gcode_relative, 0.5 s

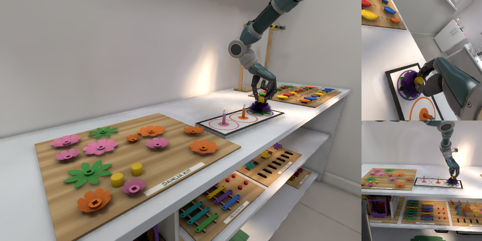R 262 -653 80, 0 0 -100, -94 -34 0, 18, tips 15 29 124, 24 62 125, 6 63 125, -10 42 56, -22 42 51. Base. Camera 100 158 261, 54 -77 -35, -82 -57 -2

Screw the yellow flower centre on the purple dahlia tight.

G91 G1 X0.0 Y0.0 Z0.0 A0.0 B0.0 C0.0 S30.5
M100 (thumb) -2.4 -22.8 4.3
M100 (index) 1.6 16.2 1.4
M100 (middle) 0.0 14.5 2.5
M100 (ring) 0.4 -0.7 1.2
